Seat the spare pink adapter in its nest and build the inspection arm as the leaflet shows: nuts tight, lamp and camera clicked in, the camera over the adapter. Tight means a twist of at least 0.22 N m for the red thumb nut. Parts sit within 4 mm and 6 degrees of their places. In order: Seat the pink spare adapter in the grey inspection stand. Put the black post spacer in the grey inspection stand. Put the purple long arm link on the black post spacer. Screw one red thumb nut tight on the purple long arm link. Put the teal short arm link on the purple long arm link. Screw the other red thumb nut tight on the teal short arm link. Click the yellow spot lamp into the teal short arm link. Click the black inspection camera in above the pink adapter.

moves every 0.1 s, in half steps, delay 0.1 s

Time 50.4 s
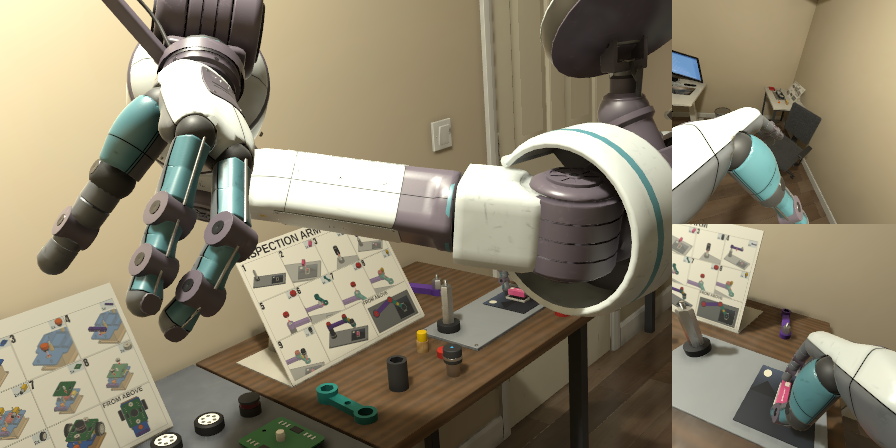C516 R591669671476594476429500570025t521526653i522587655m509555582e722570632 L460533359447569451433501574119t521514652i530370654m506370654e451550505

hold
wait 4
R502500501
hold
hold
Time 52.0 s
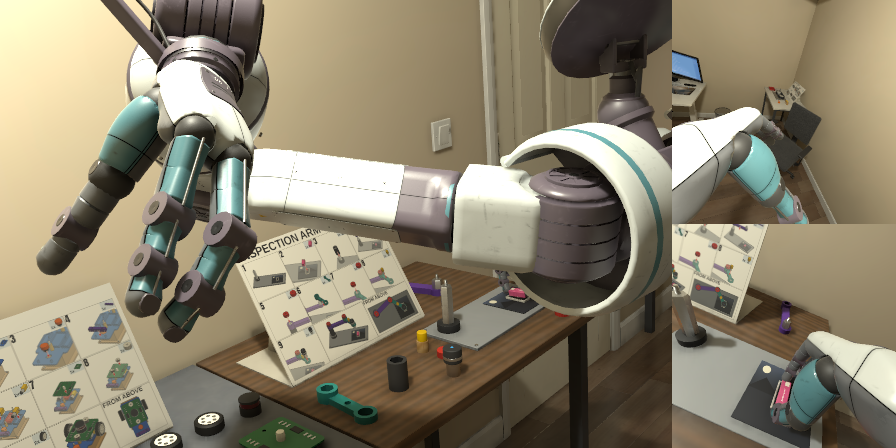C516 R591669671490598482430506571024t521526653i522587655m509554584e718569635 L460533359447569451433501574119t521514652i530370654m506370654e451550505

R500506500
R500504500t501506499i500495499
R498504499t501507499i500494499m500500499
Ri501493499m500501497
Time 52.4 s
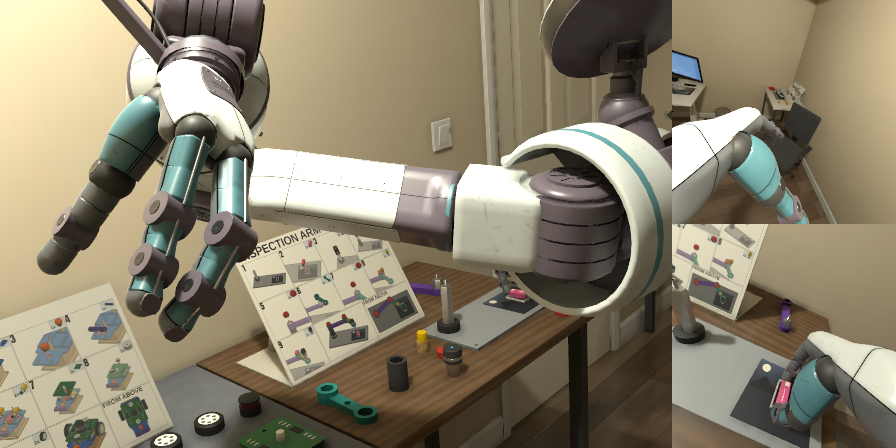C516 R591670671491598482430507571024t521526653i522587655m509554584e717569635 L460533359447569451433501574119t521514652i530370654m506370654e451550505

R496502500t501508499i501492499m500500497
Rt501509499i501491499m500500497
R497502501499500504500m500501497
R501502503496500511500t501507499i501493499
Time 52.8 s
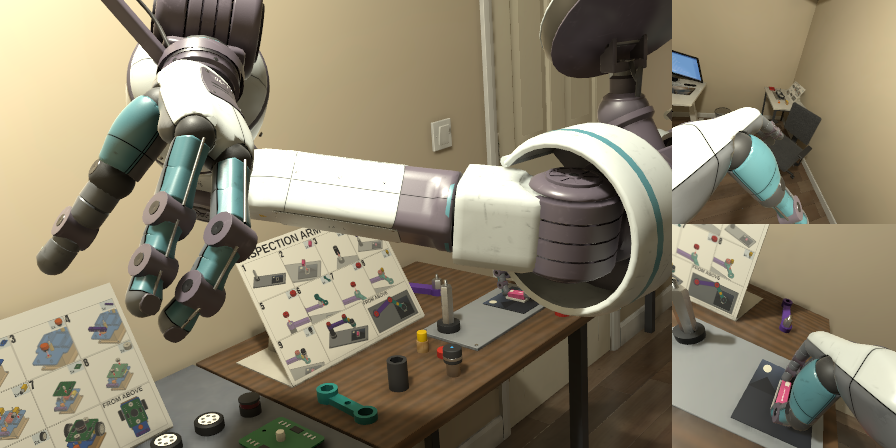C516 R590671671490598482430506571024t522526653i522587655m509555580e717569635 L460533359447569451433501574119t521514652i530370654m506370654e451550505

R506504502493500517500t501505499i501495499m500501500
R508506501493500519500t500504499i500496499m500499502
R506506500493500517500m500499504
R506504502496500511500
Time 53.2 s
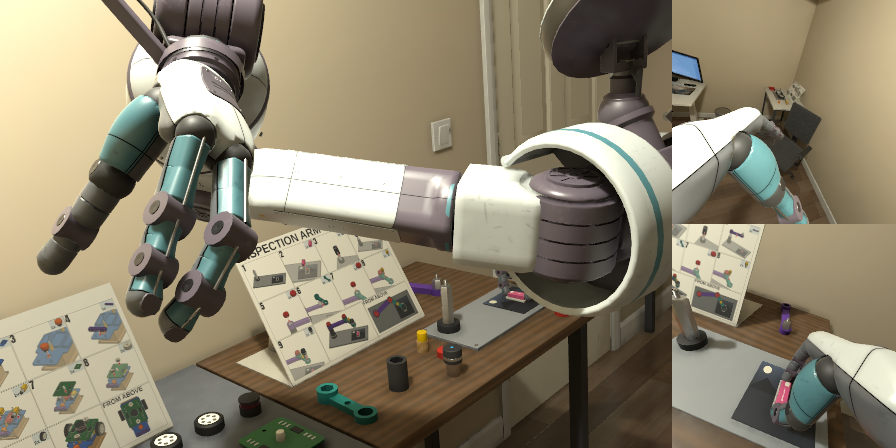C516 R591671671478595477430501571025t522526653i522587655m509555581e720571633 L461533359447569451433501574119t521514652i530370654m506370654e451550505

R504504501498500506500m500500503
Rt501506500i501495499m500500501
Rt500507499i501494499m500500499
Rt500508499i501493499m500500498
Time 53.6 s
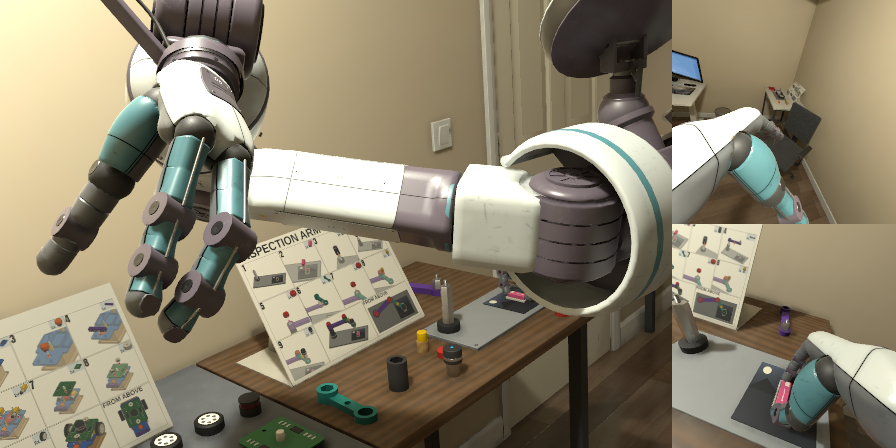C516 R591672671476594476430500571024t522526653i522587655m509555583e721571632 L460533359447569451433501574119t521514652i530370654m506370654e451550505

Rt500509499i501492499m500501497
Rm500501497
Rt500508499
Rt500509498i501491498m500500498
hold
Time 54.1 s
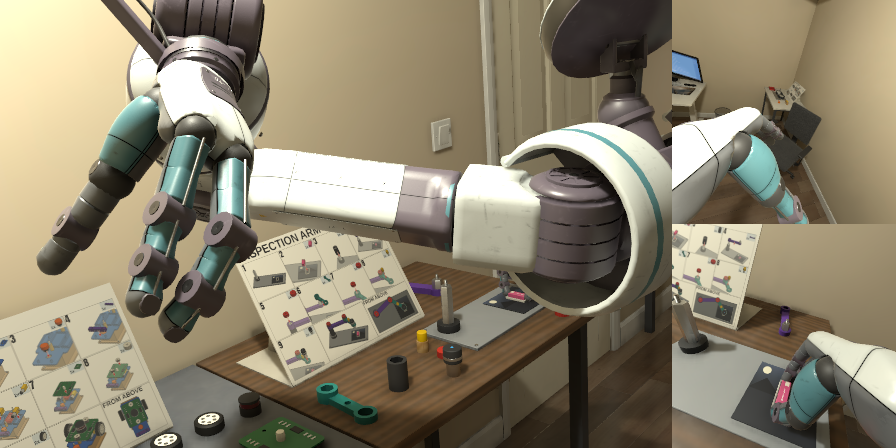C516 R591672671476594476430500571024t522526653i522587655m509556579e721571632 L460533359447569451433501574119t521514652i530370654m506370654e451550505

Rt500507499i501494499
Rt500502500i500498500m500500501
Rt500500501i500501500
Rt500499500
Ri500501500
Rt500499500i500501500
Rt500497500i500503500
Rt500493500i499508500m500499504
Rt500491500i499508500m500499507
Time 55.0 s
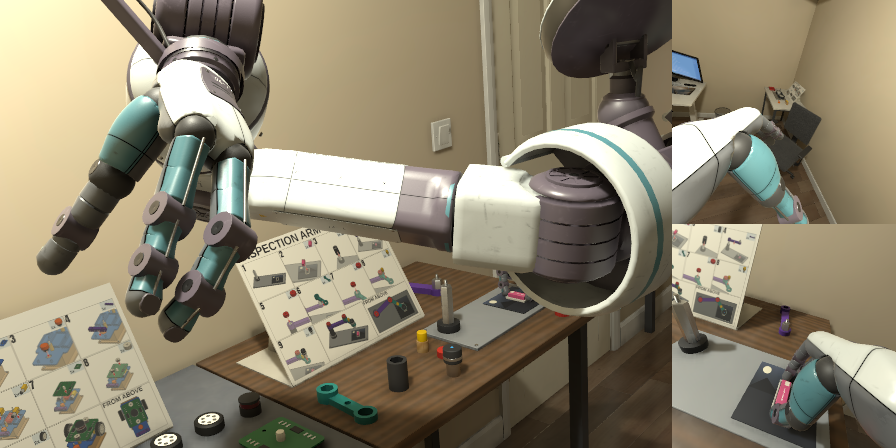C516 R591672671476594476430500571030t522523653i522592655m509555581e721571632 L460533359447569451433501574119t521514652i530370654m506370654e451550505

Rt499492500i499505500m500500507
Ri500501500m500500507
Ri500499500m500500506
R502496501
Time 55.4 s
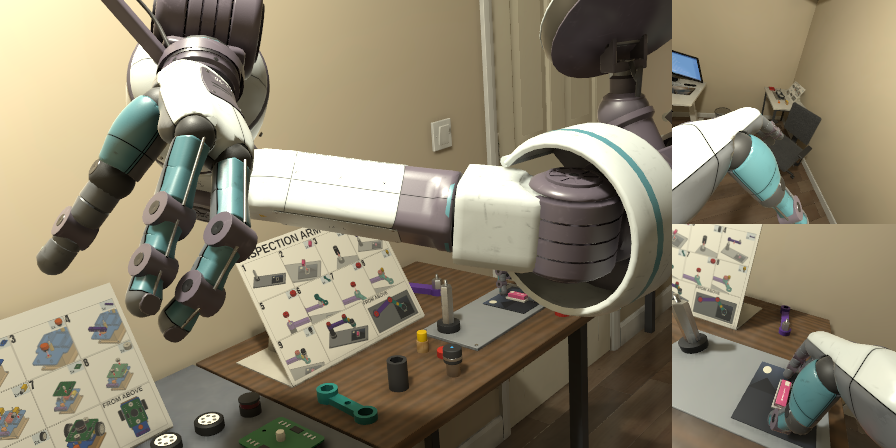C516 R591672671476594476430500571039t522516653i521597655m509555590e721571632 L460533359447569451433501574119t521514652i530370654m506370654e451550505

R502474501t500501500m500500503
R500452500t500504500i500497500m500500501e515488489
R498460499t500508499i500494499m500500498e509488493
R498484499t500503500i500501500m499500500e503490499
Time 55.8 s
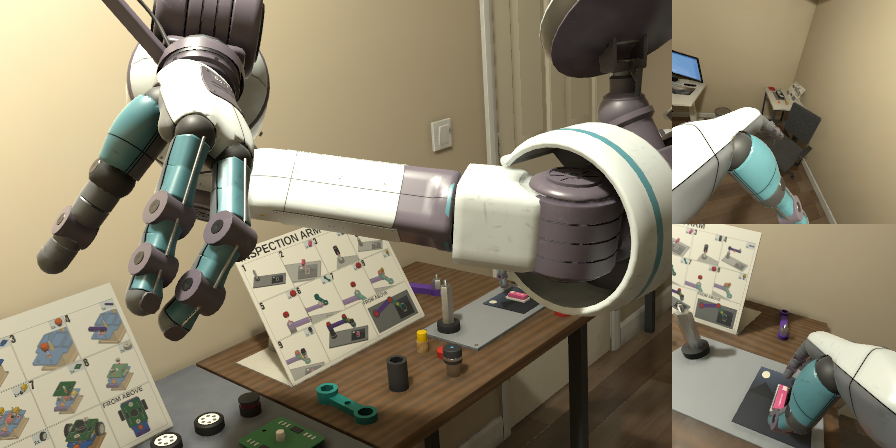C516 R591665671476594476430500571034t521519653i522593655m509555592e723570631 L460533359447569451433501574119t521514652i530370654m506370654e451550505

Rt500501500m500500501e500500500
hold
Ri500501500
hold
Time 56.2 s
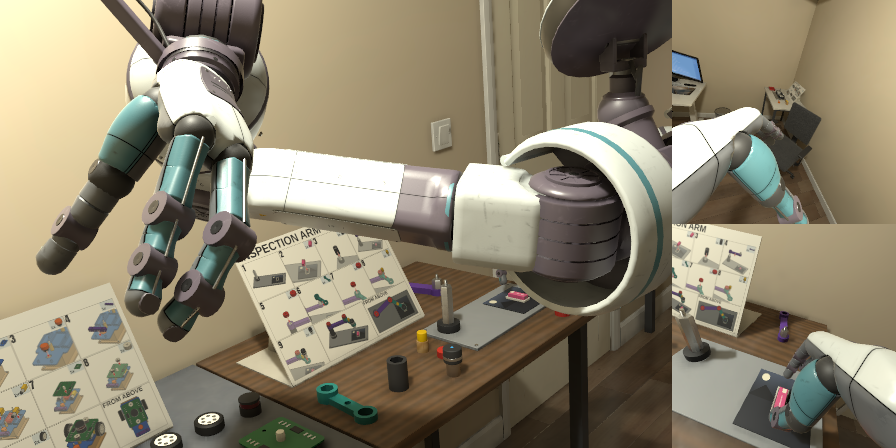C516 R591665671476594476430500571035t521520653i522596655m509555593e723570631 L460533359447569451433501574119t521514652i530370654m506370654e451550505

Rt500496501i501505501m499500505
Rt500488502i504512502m498505526
Rt500477500i507525500m498532551
Rt500474498i509526498m500563553
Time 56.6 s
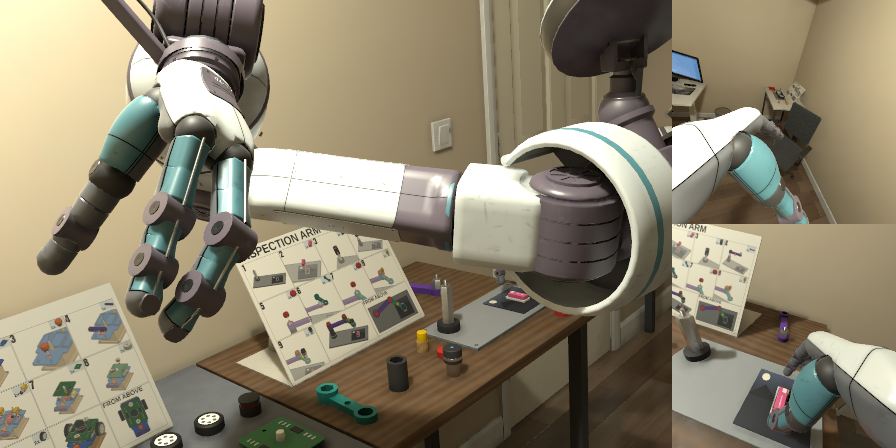C516 R591665671476594476430500571057t521508655i526610657m507561622e723570631 L460533359447569451433501574119t521514652i530370654m506370654e451550505

Rt501481498i505516498m502561533
Rt501488498i505505499m502539509
Ri503503500m501519500
Rt500497499i502503499m500511499
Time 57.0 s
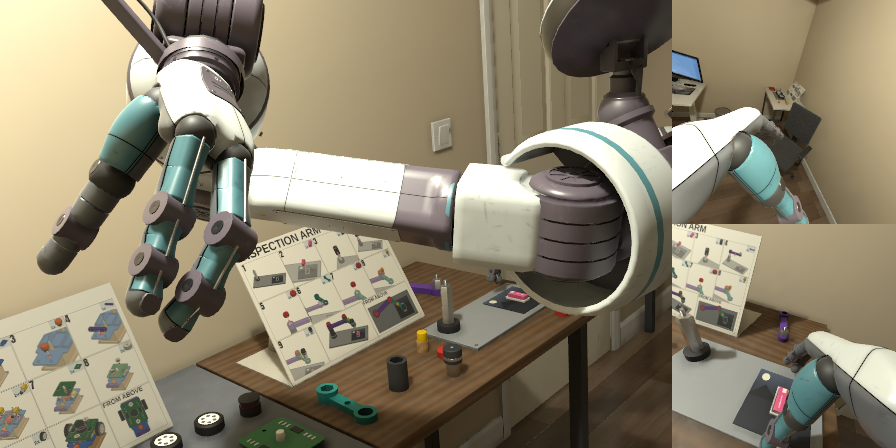C516 R591665671476594476430500571116t522488652i533626654m509623655e723570631 L460533359447569451433501574119t521514652i530370654m506370654e451550505

Ri501502500m500507500
Ri500501500
Ri500501500
hold
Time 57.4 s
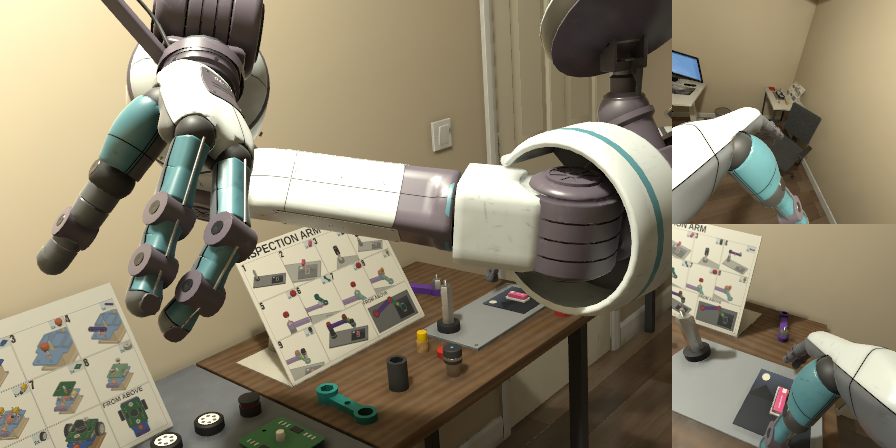C516 R591665671476594476430500571119t522486652i533629654m509630655e723570631 L460533359447569451433501574119t521514652i530370654m506370654e451550505

hold
R490482483503506497500t499507502i500499501m500499500
R474464462507512492500t499510502i500495501m500495500
R456448437512518486500t500512501i500492501m500492500
R443442417515524480500t500512500i500491500m500490500e457482532
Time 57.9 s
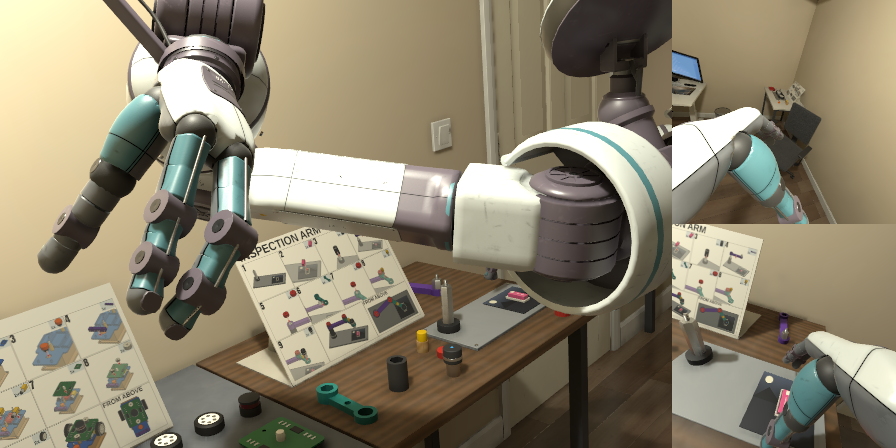C516 R588660666479596481434500575112t521494654i533626655m509627654e722569631 L461532359447569451433501574119t521514652i530370654m506370654e451550505

R432442406516526481500t500510500i500490500m500489500e426474550
R429448403514526482500t500509500i500490500m500489500e402468562
R431456399509524484500t500510500i500490500m500489500
R432462397506524485500t500511500i500490500m500489500
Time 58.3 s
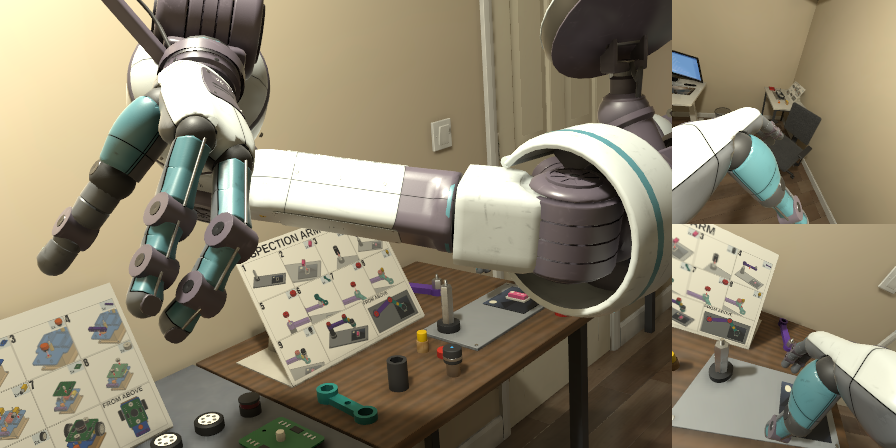C516 R575649647488599493449500586086t521506654i533612655m509613654e704563643 L460533359447569451433501574119t521514652i530370654m506370654e451550505

R432470397504526491500t500510500i500490500m500489500
R430476394501526496500t500502500i500491500m500495500e335476550
R432480395497526503500t500502500i500496500m500495500e341484535
R432482395496524509500t500502500i500497500m500496500e346496524
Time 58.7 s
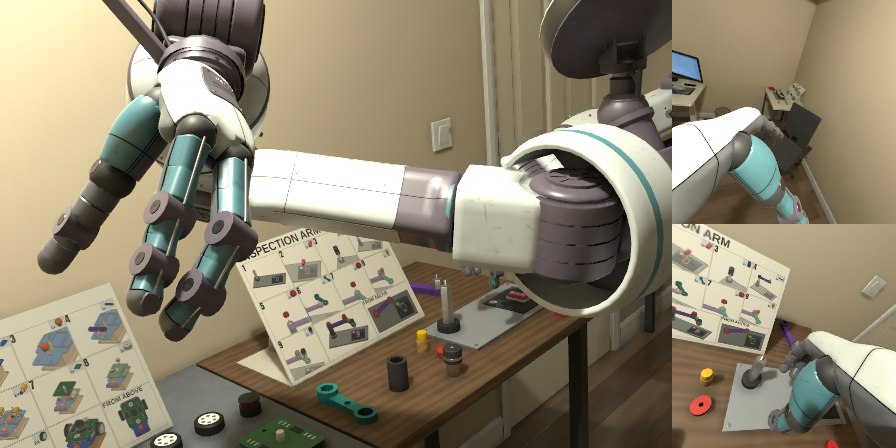C516 R561642625491600497467500594065t521515654i533600655m509602655e672560653 L460533359447569451433501574119t521514652i530370654m506370654e451550505

R432490395496524516500t500501500i500499500m500498500e351510518
R434502396494524519500t500505499i500496499m500497499e352528509
R432502397495526528500t500501500i500499500m500499500
R433514398495526533500t500502500i500498500m500498500e354554489
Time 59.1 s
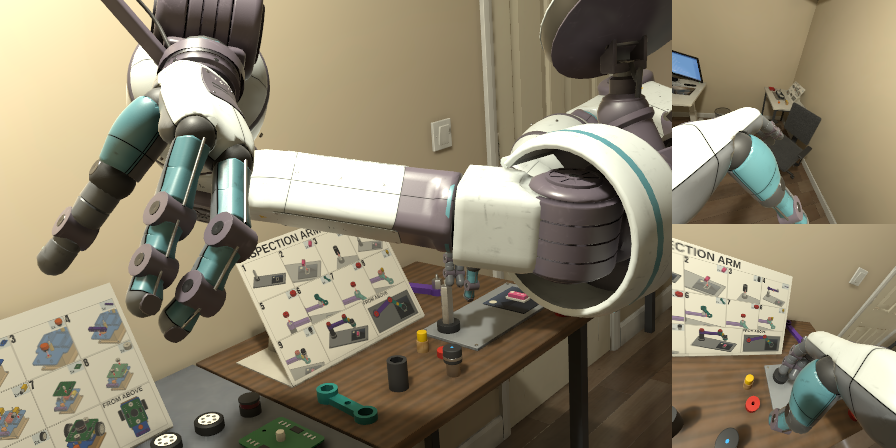C516 R546640603477597497485500599059t521519653i533597654m509599654e641565655 L460533359447569451433501574119t521514652i530370654m506370654e451550505

R434526402498524538500t500498500i500501500m500500501e346542475
R435538409499524540500t500499500e348544465
R442552425500522539500e358538456
R451558444501518535500e371514450
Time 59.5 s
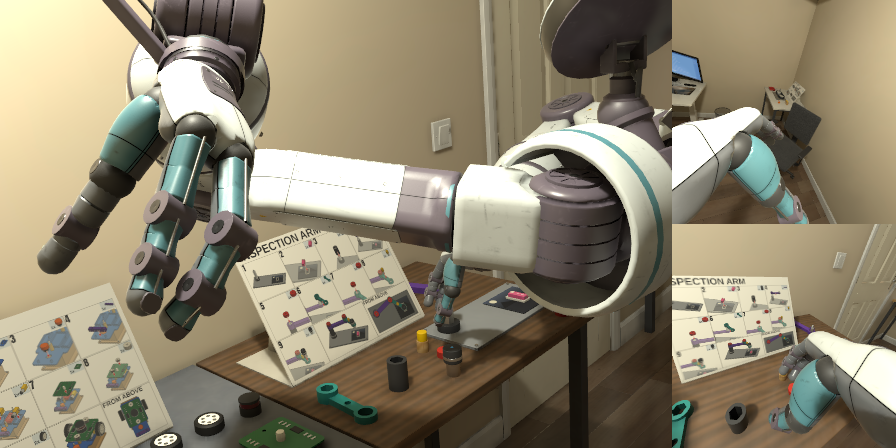C516 R531646584450587502504500600060t521518653i533598654m509598655e609574648 L460533359447569451433501574119t521514652i530370654m506370654e451550505

R470552468502514527500e401498456
R484540487503510519500e436492472
R494522498501506509500e469496485
hold
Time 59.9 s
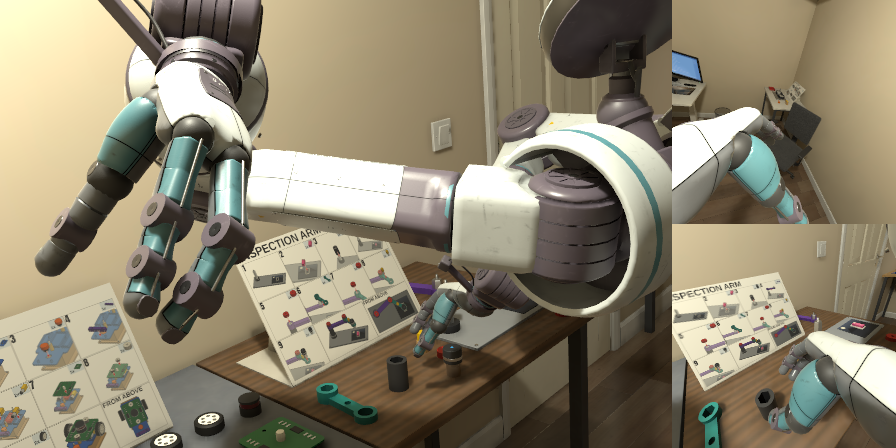C516 R524655578436576508513500599060t521518653i533598654m509598655e594574641 L460533359447569451433501574119t521514652i530370654m506370654e451550505

R502500501500500500500
hold
hold
R488514502t500502500i500499500m500497499
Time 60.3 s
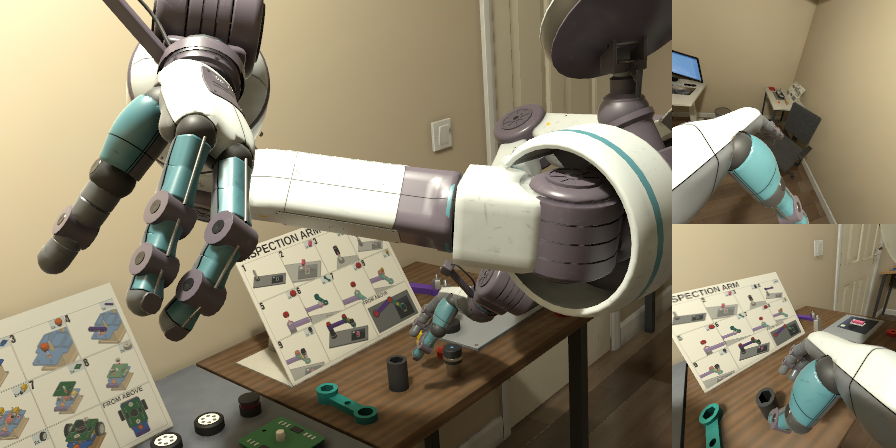C516 R524655578436576508513500599060t521518653i533598654m509598655e594574641 L460533359447569451433501574119t521514652i530370654m506370654e451550505

R476528506t500501500i500500501m500499499
R467538506t500505499i500498500m500498499
R465540505t500501500i500499500m500499500
R466540504500498500500m500500501
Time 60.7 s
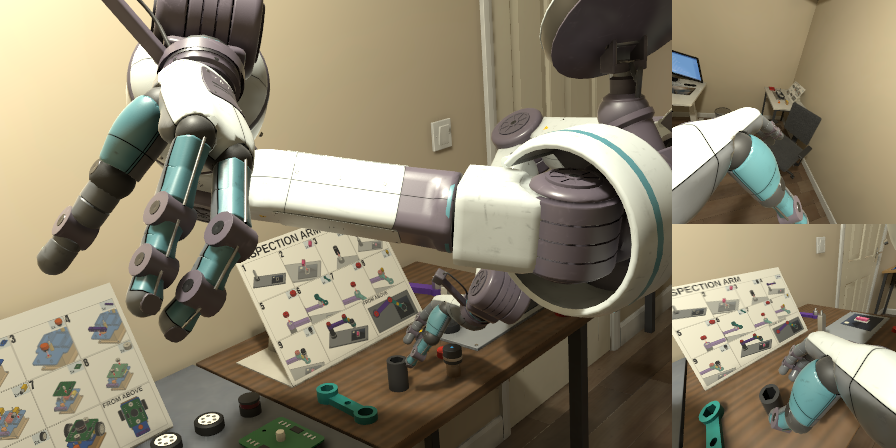C516 R519661579436576509514500599055t521521653i533597655m509596654e591578640 L460533359447569451433501574119t521514652i530370654m506370654e451550505

R470536505t500503500i500498500m500498500
R479526504t500501500i500499500m500499500
R487516501t500501500
R494506500t500504500i500498500m500497500
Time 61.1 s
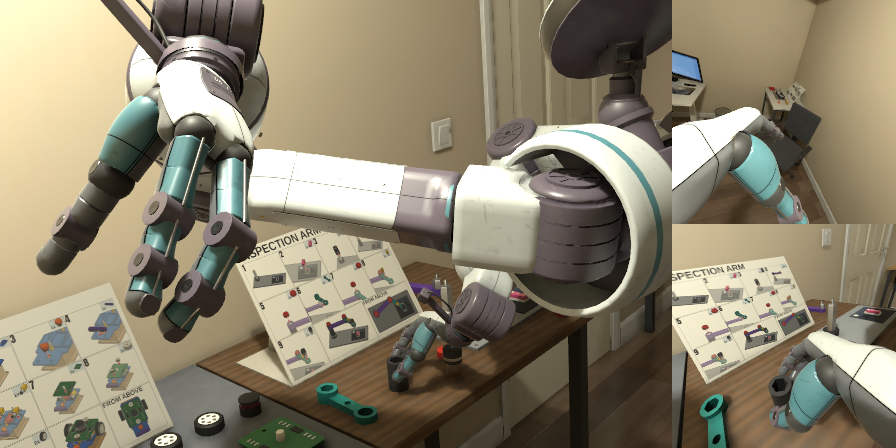C516 R513668580436576508513500599053t522522653i533596655m509595654e589581638 L460533359447569451433501574119t521514652i530370654m506370654e451550505

Rt500501500i501500500m501500500
Rt500499500i500499500m501500500
Rm500501500
Rt500501500i500498500m500498500
Rt500504500i500495500m500495500
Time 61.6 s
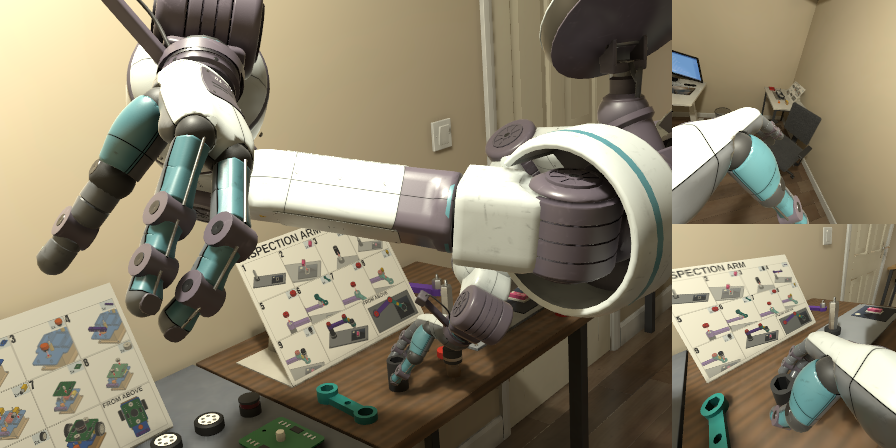C516 R513669579436576508513500599052t521522653i533595655m509594654e589581638 L460533359447569451433501574119t521514652i530370654m506370654e451550505

Rt500505500
Rt500504500i500495500m500495500
Rt500504500i500495500m500495500
Ri500495500m500495500
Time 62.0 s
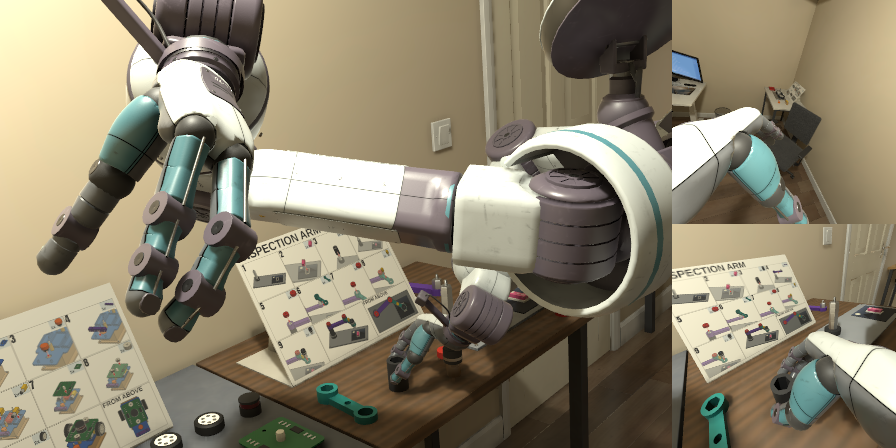C516 R513669579436576508513500599041t522527653i534589655m509588654e589581638 L460533359447569451433501574119t521514652i530370654m506370654e451550505

Rt500504500i500495500m500495500
Rt500504500i500495500m499500500
Rt500499500i500495500m500501500
Rt500510498i499496499m500495498
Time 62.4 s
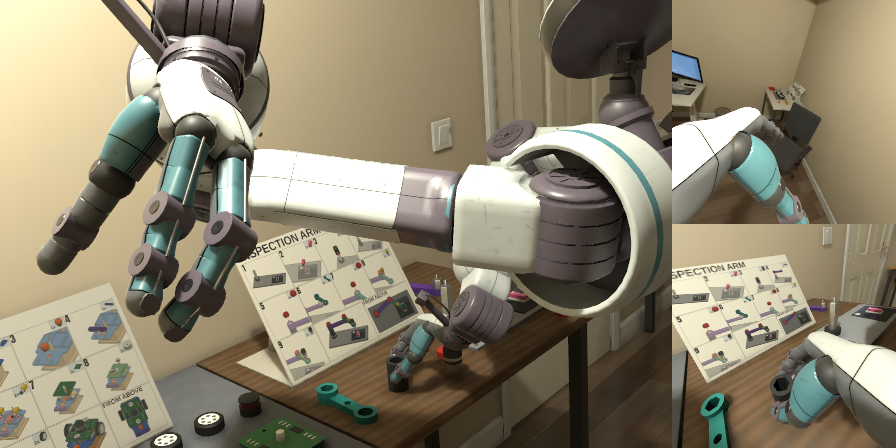C516 R513669580436576508513500599035t522529653i534584655m509586655e589581638 L460533359447569451433501574119t521514652i530370654m506370654e451550505

Rt501520495i499492497m500490497
Rt501519496i499493498
Rt502519496i499492498
R500490500t502519495i499491498m499491497
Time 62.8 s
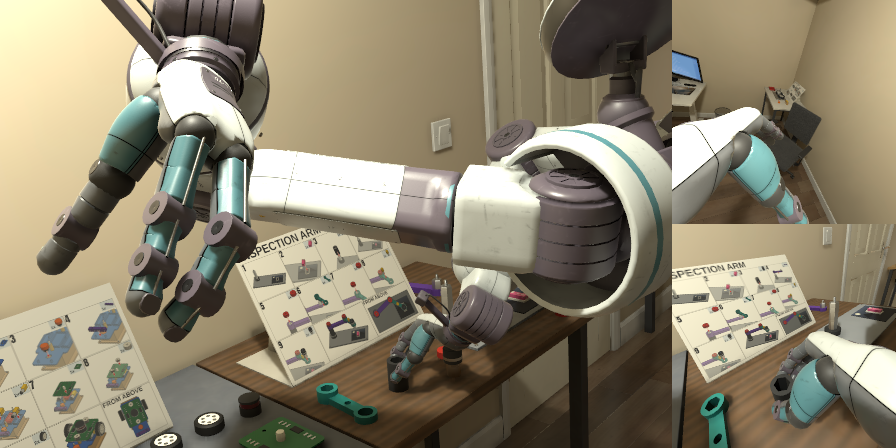C516 R513669580436576508513500599033t522530653i534583654m509584654e589581638 L460533359447569451433501574119t521514652i530370654m506370654e451550505

R501476503499502497500t502520495
R506450507501512498500m499490497
R514428514500520500500t501520495
R528412533500528500500t502522494i499489497m500489496e508430507
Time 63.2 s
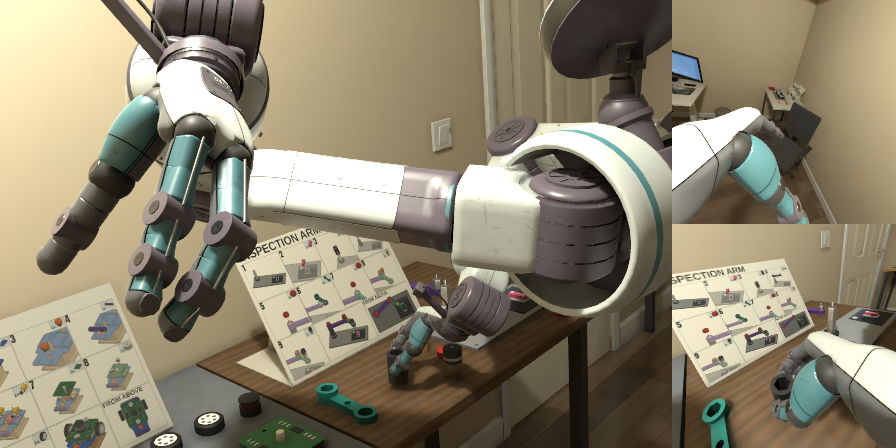C516 R514661581437577511518500598032t522531653i534583654m509584654e590577639 L460533359447569451433501574119t521514652i530370654m506370654e451550505

R542406556500532500500t502525493i498488497m500488496e516388509
R553412571500534500500t502527492i498487496m500487495e527370507
R562426581500536500500e533356498
R568438588501538498500e539342490
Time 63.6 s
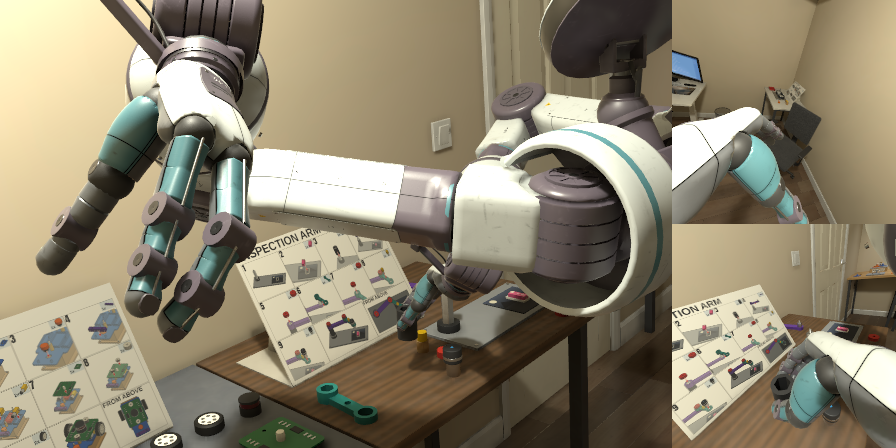C516 R523643593441576525540501592032t522531653i533583654m509584654e595551640 L460533359447569451433501574119t521514652i530370654m506370654e451550505

R571446591501538498500e555376496
R572458594499538497500e579434517
R573468598499536497500e594468529
R571486596501534498500e584490527
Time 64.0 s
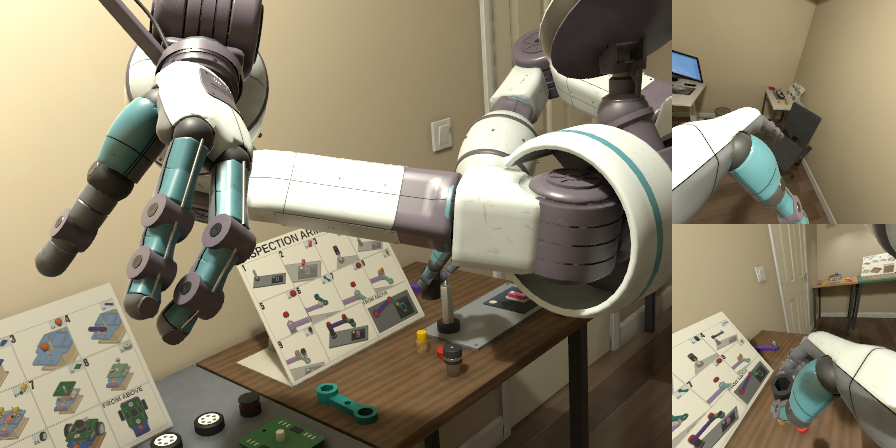C516 R538633613449577539562501578032t522531653i533583654m509584654e611533643 L460533359447569451433501574119t521514652i530370654m506370654e451550505

R561502583501530498500e568504523
R542516556501524498500e537512515
R524524531501516498500e513520510
R508518512503508499500
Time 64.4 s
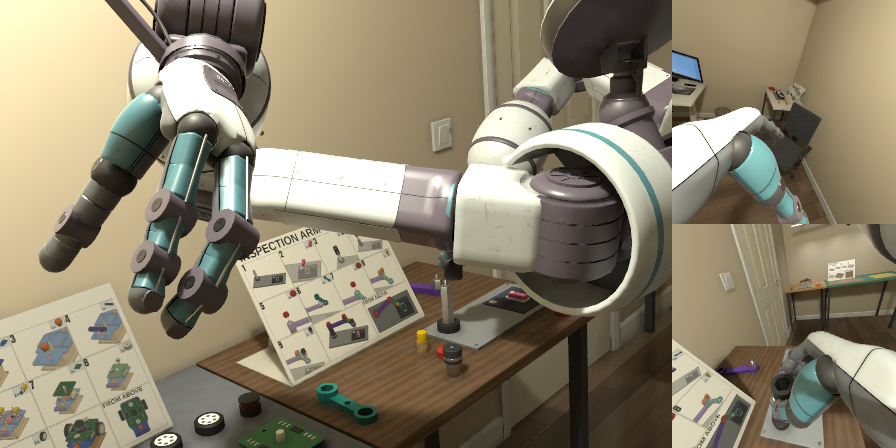C516 R550634629458577548576501565032t522531653i533583654m509584654e621536647 L461532359447569451433501574119t521514652i530370654m506370654e451550505

hold
hold
hold
hold
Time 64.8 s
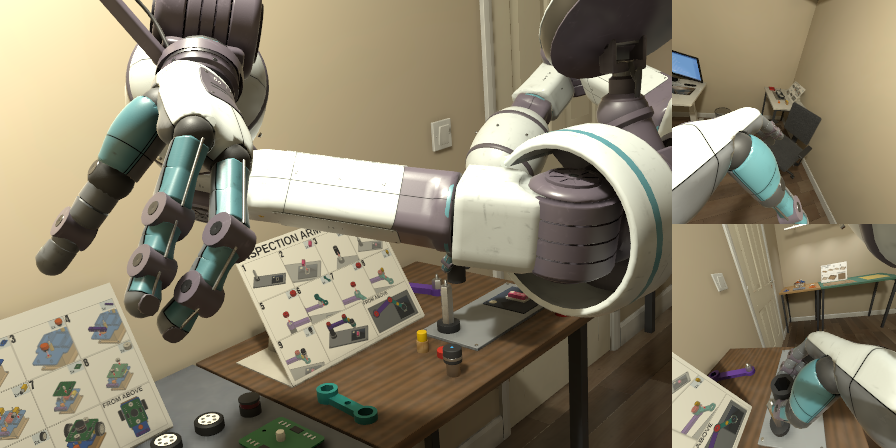C516 R551635630460577550578500563032t522531653i533583654m509584654e620536647 L460533359447569451433501574119t521514652i530370654m506370654e451550505

hold
hold
R493502512498500499500
R484502524498498499500
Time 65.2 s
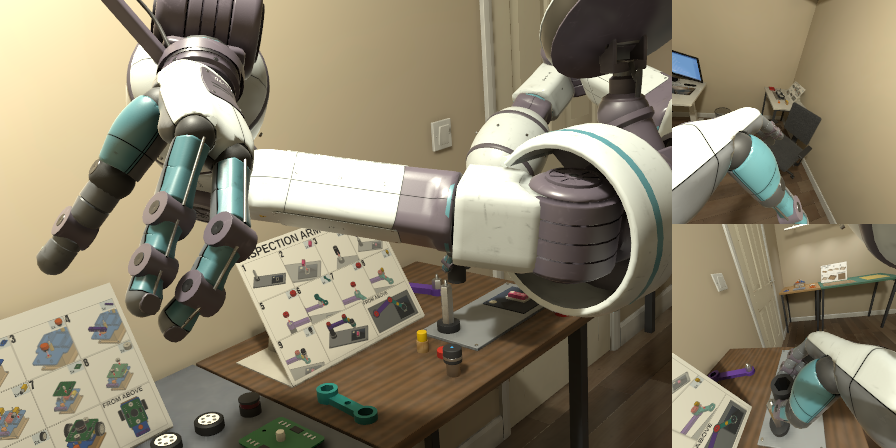C516 R550636631460577550578500563032t522531653i533583654m509584654e621536647 L460533359447569451433501574119t521514652i530370654m506370654e451550505

R477504536498496499500
R474508539497496497500
R482516527
R494522510500498500500
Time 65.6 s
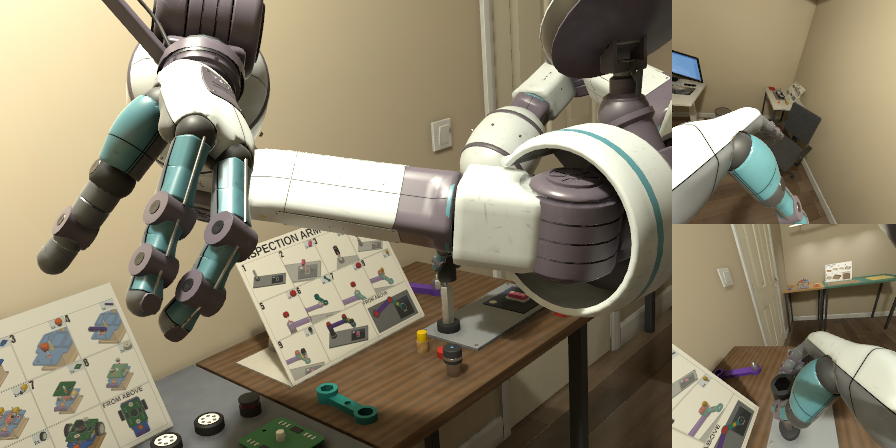C516 R546638638460579547576500565032t522531653i533583654m509584654e622537647 L460533359447569451433501574119t521514652i530370654m506370654e451550505

R497516501
hold
hold
R503500499
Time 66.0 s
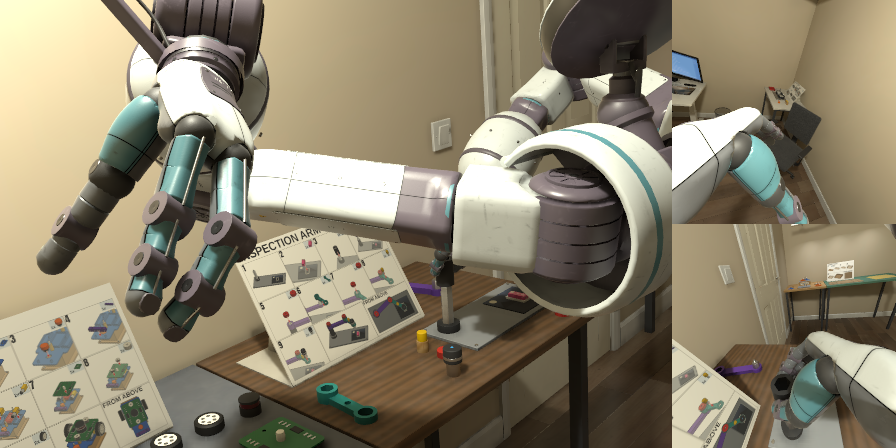C516 R545640638460578547576500565032t522531653i533583654m509584654e622539648 L460533359447569451433501574119t521514652i530370654m506370654e451550505

hold
R500502500
R498504499
R500508500
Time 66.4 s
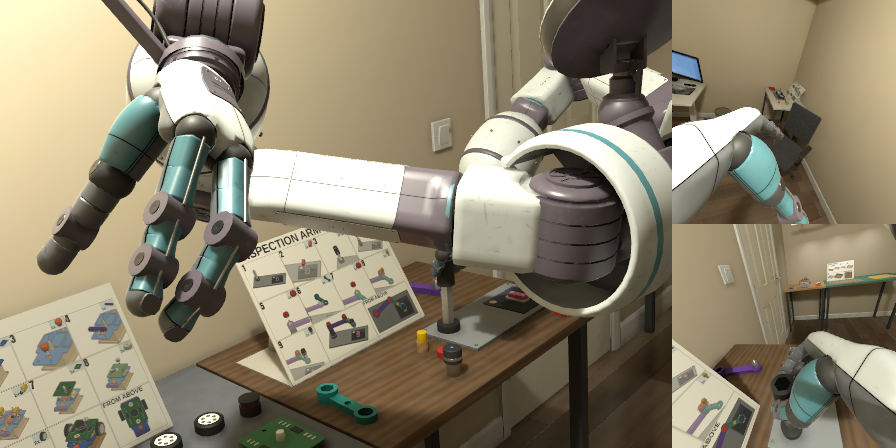C516 R545640638459578547576500565032t522531653i533583654m509584654e621539648 L460533359447569451433501574119t521514652i530370654m506370654e451550505

R500508500
R500508500
R500508500
R500510500e493498497
